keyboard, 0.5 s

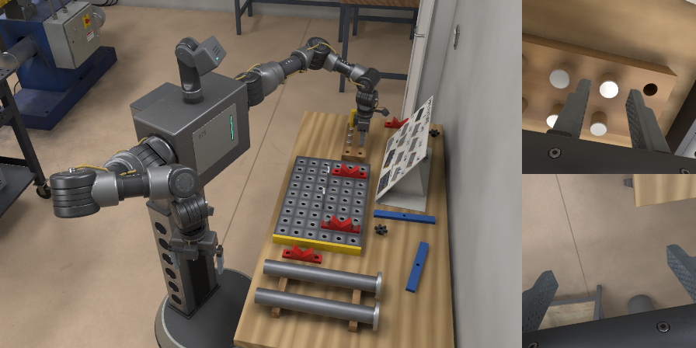R -203 1066 904, 0 100 0, 99 0 -16, 110. L 392 1314 1801, 0 100 0, -23 0 -97, 37. Base. Camera 2238, -2 64 77, 100 3 0

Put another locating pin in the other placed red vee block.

L> f18
